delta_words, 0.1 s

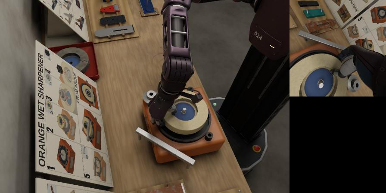R 86 696 398, 34 92 20, -76 39 -52, 29, tips 13 18 105, 16 60 106, 2 61 106, -10 53 103, -23 54 92. Base. Camera 1676, 2 82 57, 100 -2 0

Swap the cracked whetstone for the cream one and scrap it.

R down 8 tipright 1 close 15t500532487i500480494m501488496r500496499l500501500 B500500500
